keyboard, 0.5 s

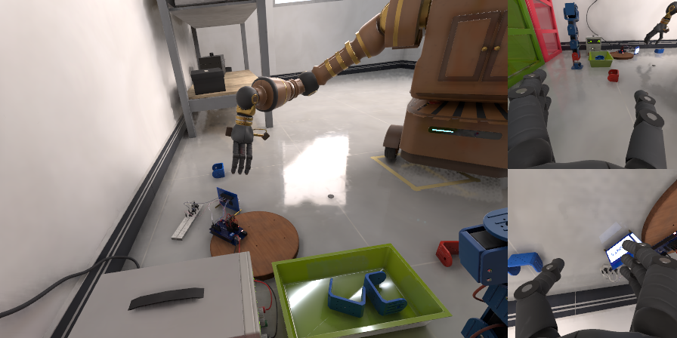R -94 379 766, -24 95 -20, 23 -14 -96, 87, tips 0 -53 145, 23 51 146, 0 51 147, -23 51 147. L 736 356 324, -99 7 -12, -12 10 99, 126, tips 0 76 145, 23 -74 147, 0 -74 147, -23 -74 147. Camera 493, -4 46 88, 100 10 0

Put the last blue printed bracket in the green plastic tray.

R> a69 f9 w97 k1 e1 j6 L> a2 r1 s1
